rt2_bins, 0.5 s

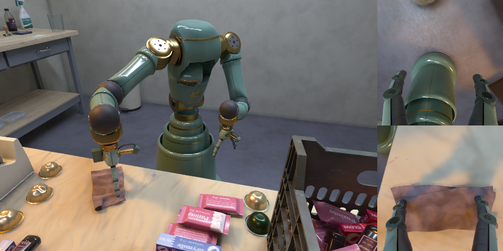R 437 -463 751, 0 0 -100, 98 -18 0, 83, tips 0 -50 96, 0 50 97. L 355 -38 643, 0 0 -100, 0 -100 0, 83, tips 0 50 96, 0 -49 97. Camera 932 -548 1165, -75 45 -48, 51 86 1

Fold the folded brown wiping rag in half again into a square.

0 132 126 148 128 128 128 0 128 128 128 128 128 128 128 128 128 128 128 128 0 128 128 128 128 128 128
